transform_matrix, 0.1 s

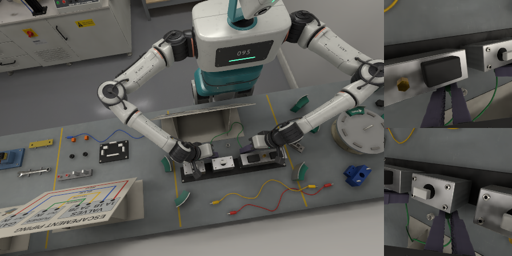R 435 -145 58, -7 53 -85, 0 -85 -53, 11. L 434 -3 56, -6 -42 -90, 1 -91 42, 11. Base. Camera 624 -224 894, -38 -1 -93, 14 99 -6
right matrix: 0.997 0.001 -0.072 0.435 0.039 -0.848 0.529 -0.145 -0.061 -0.530 -0.846 0.058; gripper: 0.011
left matrix: 0.998 0.006 -0.065 0.434 -0.022 -0.906 -0.424 -0.003 -0.061 0.424 -0.904 0.056; gripper: 0.011
base: 0.000 0.000 0.000

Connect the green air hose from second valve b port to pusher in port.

right matrix: 0.997 -0.002 -0.074 0.437 0.038 -0.845 0.534 -0.145 -0.063 -0.535 -0.842 0.058; gripper: 0.023
left matrix: 0.998 0.001 -0.067 0.435 -0.028 -0.902 -0.431 -0.004 -0.061 0.432 -0.900 0.056; gripper: 0.023
